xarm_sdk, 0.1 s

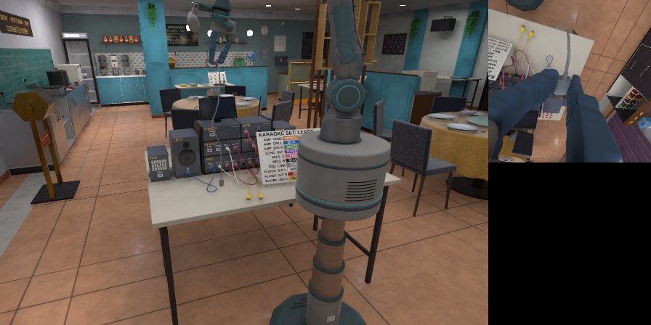R 180 479 1472, 14 19 -97, -13 98 17, 18. Base. Camera -1010 593 1511, 92 -18 -36, -19 -98 -1
arm.set_servo_cartesian([179.8, 479.1, 1472.4, 170.2, 9.5, -173.8])
arm.set_gripper_position(172)
base.move(0.0, 0.0, 0.0)

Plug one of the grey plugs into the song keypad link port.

arm.set_servo_cartesian([177.0, 481.2, 1472.2, 169.7, 9.4, -173.8])
arm.set_gripper_position(1)
